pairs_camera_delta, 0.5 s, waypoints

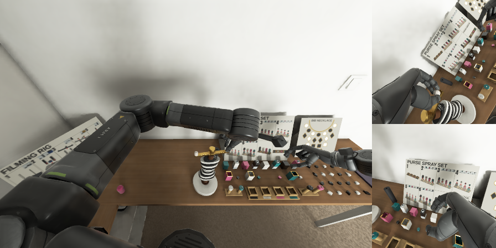R 511 175 603, -57 61 55, 3 -66 75, 41, tips 14 19 124, 24 75 125, 6 74 125, -10 41 66, -22 40 59. L 174 95 512, -12 75 65, -37 57 -73, 7, tips 15 -35 125, 24 -58 125, 6 -56 125, -10 -42 56, -22 -42 51. Base. Head 15 42. Camera 1496, 0 -75 -66

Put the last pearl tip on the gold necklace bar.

R: position x=+0 y=+0 z=+0 grip=+1 thumb thumb_x=-1 thumb_y=+0 thumb_z=+0 middle middle_x=+0 middle_y=+1 middle_z=+0 ring ring_x=+0 ring_y=+0 ring_z=+0 little little_x=+0 little_y=+0 little_z=-1 | L: position x=+1 y=+5 z=+7 rotation rx=-0.1 ry=+0.0 rz=+0.1 grip=-7 thumb thumb_x=+2 thumb_y=-16 thumb_z=-6 index index_x=-2 index_y=+9 index_z=-3 middle middle_x=-1 middle_y=+7 middle_z=-3 ring ring_x=+0 ring_y=+0 ring_z=+0 little little_x=+1 little_y=+1 little_z=+1 | base forward=+0 left=+0 turn_left=+0.0 | head pan=+0.1 tilt=+0.0
